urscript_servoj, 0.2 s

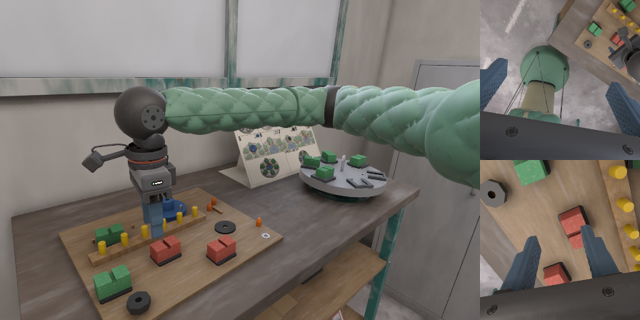R joints 83 60 -84 127 87 -92 7, 613 -256 110, 0 0 -100, 86 -52 0, 46. L joints 118 25 -80 99 -61 107 -100, 638 -23 532, 0 0 -100, 0 -100 0, 110. Torso joints 640. Camera 272 71 401, 42 -84 -33, -89 -46 4
servoj([1.4481, 1.0538, -1.4616, 2.2139, 1.5169, -1.6115, 0.1293]) # right
rq_move(149) # right
servoj([2.0615, 0.4404, -1.3890, 1.7201, -1.0595, 1.8632, -1.7440]) # left
rq_move(0) # left
set_torso([0.640])

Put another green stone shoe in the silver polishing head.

servoj([1.4378, 0.9437, -1.4678, 2.1768, 1.4984, -1.6096, 0.1111]) # right
servoj([2.0611, 0.4398, -1.3893, 1.7218, -1.0598, 1.8617, -1.7423]) # left
set_torso([0.641])
